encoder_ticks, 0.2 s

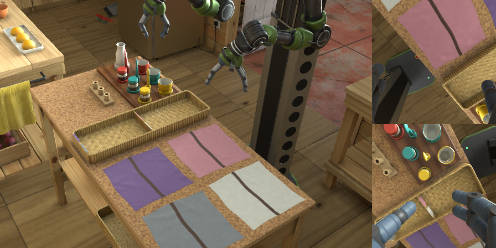R joints -20 10 120 -22 -95 -154, 513 -106 353, 1 -1 -100, -96 27 -1, 48, tips 0 -33 146, 12 32 147, -12 32 147. L joints 12 -29 139 27 -77 139, 336 224 265, 5 -1 -100, 86 -51 5, 126, tips 0 75 145, 12 -74 147, -12 -74 147. Torso joints 806. Base. Camera 1070 1473 1183, -33 -72 -61, -92 39 3
1821,2160,3413,1795,969,300,48,0,-33,146,12,32,147,-12,32,147,2186,1723,3630,2361,1170,3631,126,0,75,145,12,-74,147,-12,-74,147,806,0,0,2048

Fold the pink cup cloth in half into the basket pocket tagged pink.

1825,2160,3412,1798,970,298,48,0,-33,146,12,33,147,-12,33,146,2178,1725,3631,2356,1172,3637,126,0,75,145,12,-74,147,-12,-74,147,806,-16,32,2021
